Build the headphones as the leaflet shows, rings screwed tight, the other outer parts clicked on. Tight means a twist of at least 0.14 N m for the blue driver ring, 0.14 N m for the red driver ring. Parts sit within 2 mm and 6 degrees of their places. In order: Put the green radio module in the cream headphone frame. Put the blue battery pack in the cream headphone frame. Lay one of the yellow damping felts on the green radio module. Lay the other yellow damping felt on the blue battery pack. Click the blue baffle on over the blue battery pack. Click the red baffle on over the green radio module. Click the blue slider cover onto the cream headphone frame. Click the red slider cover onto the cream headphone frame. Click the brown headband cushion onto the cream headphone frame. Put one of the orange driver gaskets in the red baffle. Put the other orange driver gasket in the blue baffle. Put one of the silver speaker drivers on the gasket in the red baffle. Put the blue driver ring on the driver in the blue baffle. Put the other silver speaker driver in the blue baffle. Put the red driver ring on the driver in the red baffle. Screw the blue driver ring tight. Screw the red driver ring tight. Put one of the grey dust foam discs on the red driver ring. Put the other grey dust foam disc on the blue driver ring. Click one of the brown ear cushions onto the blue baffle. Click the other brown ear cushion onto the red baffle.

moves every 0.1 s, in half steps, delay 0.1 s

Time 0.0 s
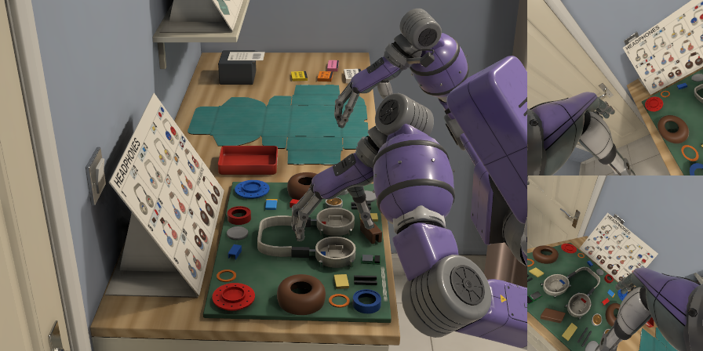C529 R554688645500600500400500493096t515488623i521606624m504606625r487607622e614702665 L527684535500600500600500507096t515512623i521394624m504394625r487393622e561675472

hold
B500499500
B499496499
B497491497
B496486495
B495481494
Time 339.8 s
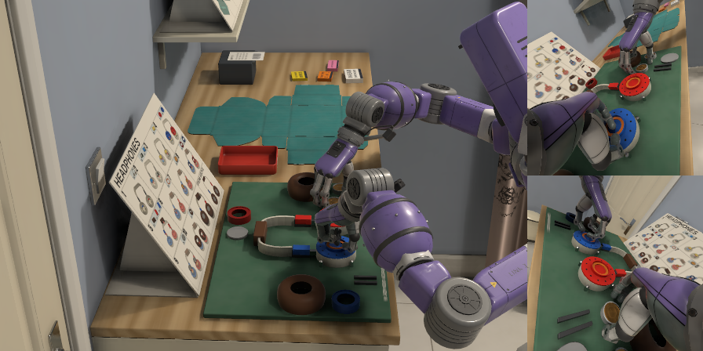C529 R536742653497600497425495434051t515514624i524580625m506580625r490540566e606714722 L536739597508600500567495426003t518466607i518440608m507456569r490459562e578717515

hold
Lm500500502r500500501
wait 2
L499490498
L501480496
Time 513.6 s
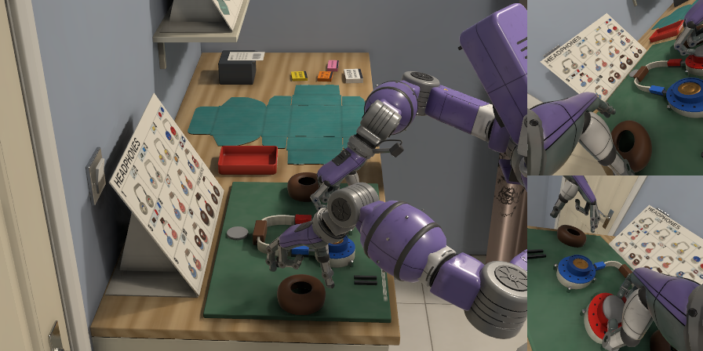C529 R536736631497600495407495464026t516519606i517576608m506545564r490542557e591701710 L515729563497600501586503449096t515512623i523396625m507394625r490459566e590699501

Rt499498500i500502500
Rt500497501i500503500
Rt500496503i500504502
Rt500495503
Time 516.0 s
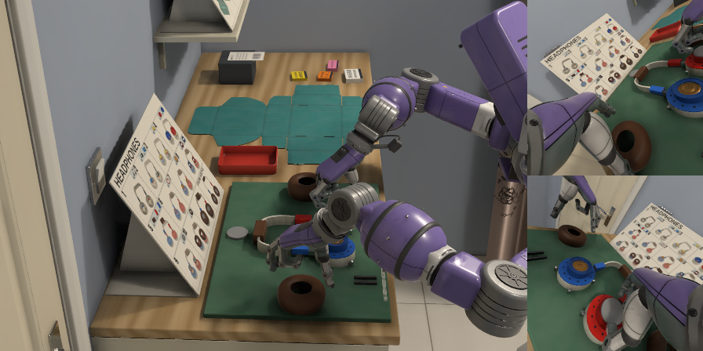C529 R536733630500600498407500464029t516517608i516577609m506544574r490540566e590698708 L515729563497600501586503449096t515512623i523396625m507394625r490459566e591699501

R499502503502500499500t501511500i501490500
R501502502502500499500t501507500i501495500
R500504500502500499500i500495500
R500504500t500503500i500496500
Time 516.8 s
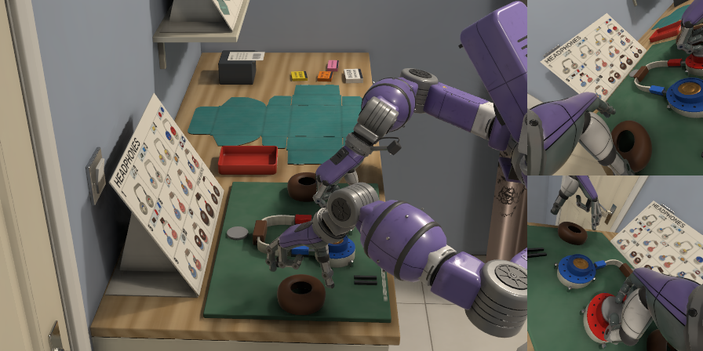C529 R536735631501600500407501464010t517528606i518562607m506544573r490540565e590698708 L515729563497600501586503449096t515512623i523396625m507394625r490459566e591699501

Rm500500501
R500502500t500502499i500497499m500500499r500500499
R500504500t501505497i501494497m500500497r500500497
Rt500501500i500501500m500500501r499500500
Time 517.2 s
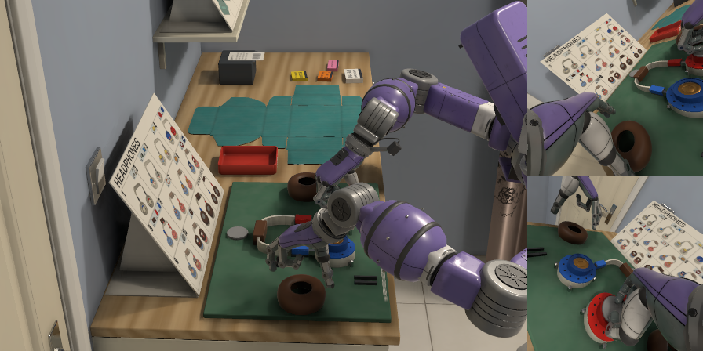C529 R536735631501600500407501464005t517532606i518561607m506543574r490540566e590699708 L515729563497600501586503449096t515512623i523396625m507394625r490459566e591699501

Rm500500501r500500501
R500502500
R500504500i499504502
R500506500i499503502
hold
R500508500
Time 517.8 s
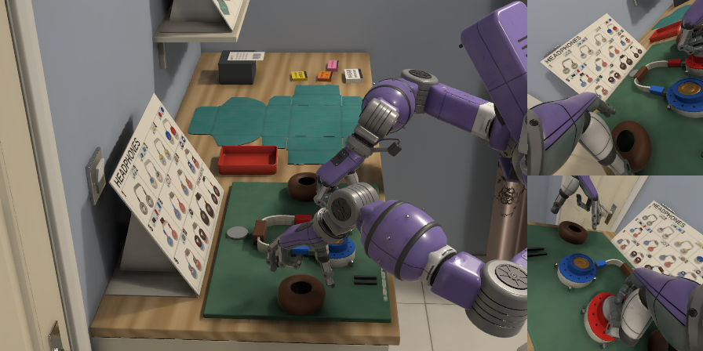C529 R536735631500600500407500464004t517533606i518561607m506543574r490540566e590699708 L515729563497600501586503449096t515512623i523396625m507394625r490459566e591699501

Rt500499501i499503503
R500510500
hold
R498500501500500500500t501498501i499504503
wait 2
Rt499500500
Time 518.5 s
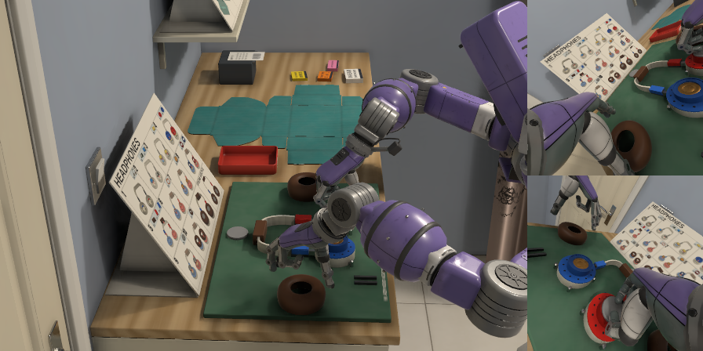C529 R536735631500600499407499464007t518531607i518563608m506543574r490540566e590699708 L515729563497600501586503449096t515512623i523396625m507394625r490459566e591699501

Rt499501500
hold
R500504500
R500508500500500500500
R500512500i499502501
R500514500499500503500
R500516500
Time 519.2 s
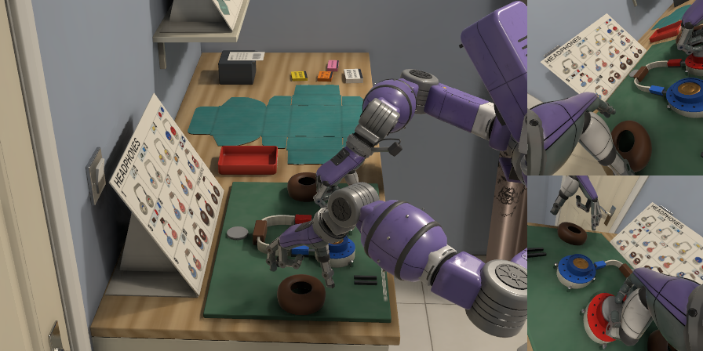C529 R536735631499600499407498464006t517532606i518563608m506543574r490540566e590699708 L515729563497600501586503449096t515512623i523396625m507394625r490459566e591698501

R500518500t501500500i500501502
hold
R500518500
Ri499501502
R502520499
Rt500499502
hold
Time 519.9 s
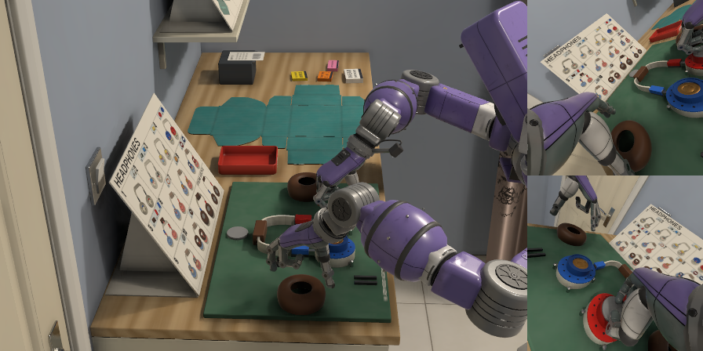C529 R536735631497600498407496464005t518533605i518562607m506543574r490540566e590700709 L515729563497600501586503449096t515512623i523396625m507394625r490459566e591699501

Ri499501503
hold
Rt500499503
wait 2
R502522499t500498503
R500526500i499501503
R500530500
R502532499
R502532499501500497500t500498503
Rt500497503
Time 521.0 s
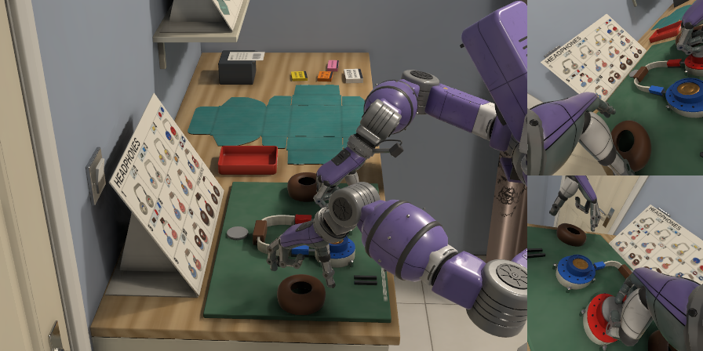C529 R536735631497600498407496464005t517533606i518562608m506543574r490540566e590700709 L515729563497600501586503449096t515512623i523396625m507394625r490459566e591699501

R500534500i499502503
hold
Rt501497504
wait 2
R498504501
R498502501i499503504
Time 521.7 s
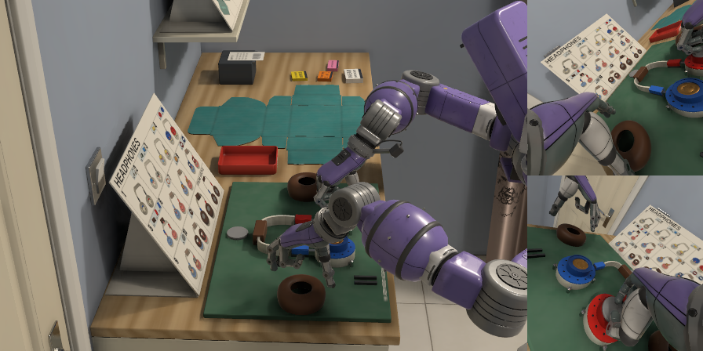C529 R536735631497600498407496464005t517533606i518561608m506543574r490540566e590700709 L515729563497600501586503449096t515512623i523396625m507394625r490459566e591699501

R489494499502496499500i499503503
R481486500503494501500
R465488495503490501500i500502500
R453498492504488501500t500502498i501499498
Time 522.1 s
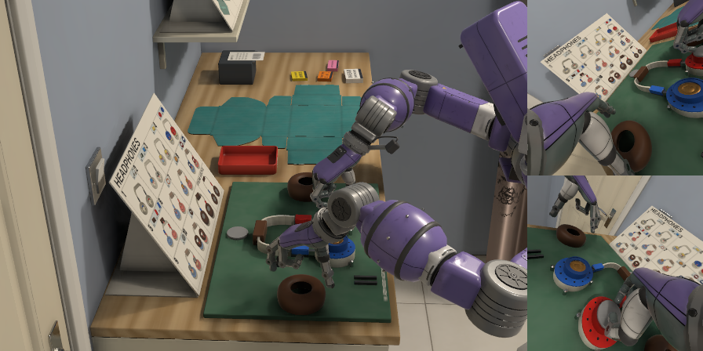C529 R533733630497600499408497461009t518530609i517564611m506543574r490540566e589699708 L515729563497600501586503449096t515512623i523396625m507394625r490459566e591699501

R447504492505486503500t500502497i501498497
R442506492505484503500
R438504491505482503500
R434504491505482503500e475500464
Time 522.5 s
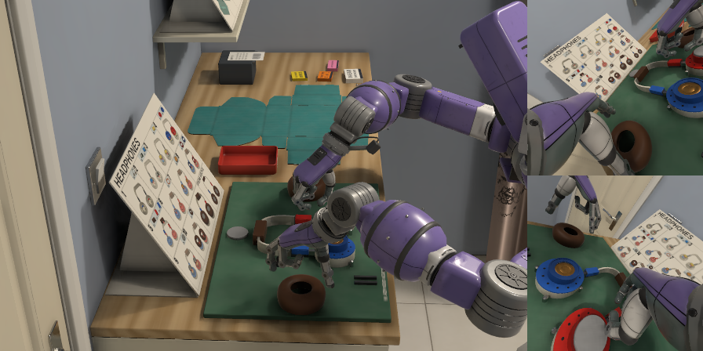C529 R521734629497600502413498451006t518531607i518563608m506543574r490540566e585700703 L515729563497600501586503449096t515512623i523396625m507394625r490459566e591698501

R435504490506482504500i500499500
R436504492506482504500
R436506492506482504500
R436508492504482505500
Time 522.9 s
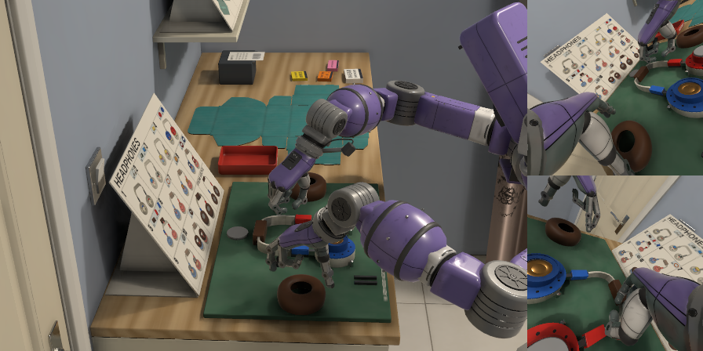C529 R508734627495600506420499440006t518532606i518562608m506543574r490540566e580700694 L515729563497600501586503449096t515512623i523396625m507394625r490459566e590699501

R438510491503484503500
R441512492503484503500
R443514494503486503500
R446512495504488505500
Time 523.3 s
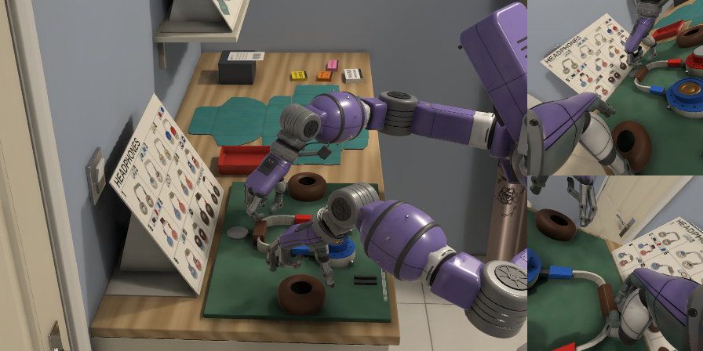C529 R495737626492599508428500431006t518531606i518562608m506543574r490540566e574702684 L515729563497600501586503449096t515512623i523396625m507394625r490459566e590699501

R448512496504488505500
R454512496503488503500
R461510496503492503500
R472506497503494503500
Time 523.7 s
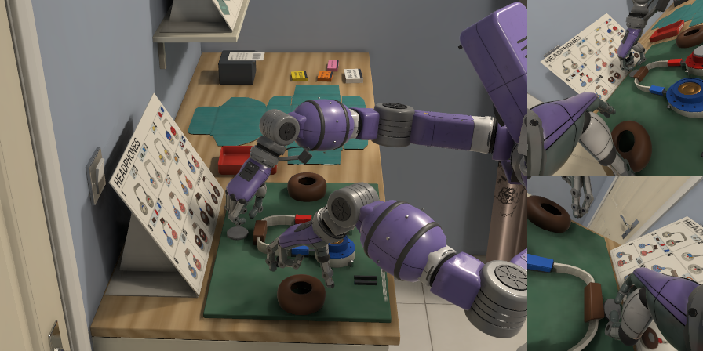C529 R485739625490599509434500425006t518531606i518562608m506543574r490540566e571703671 L515729563497600501586503449096t515512623i523396625m507394625r490459566e590699501

R485502499
R494502500
hold
R500500500500500500500
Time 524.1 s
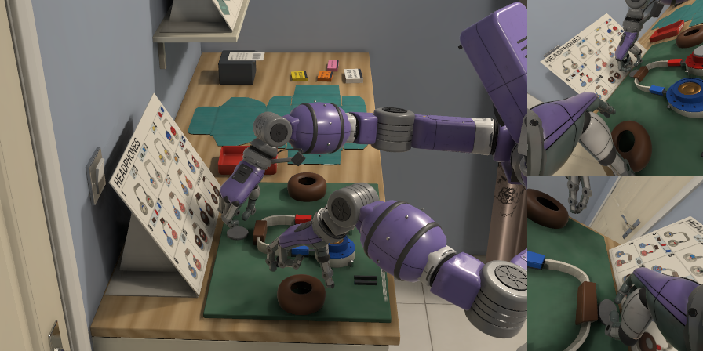C529 R482740625488599510435500424006t518531606i518562608m506543574r490540566e570703663 L515729563497600501586503449096t515512623i523396625m507394625r490459566e590699501

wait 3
Rt499498500i499503500
R498504501t499492501i499508499
R497506499t498488500i498514499
R497508497t498487502i498514501
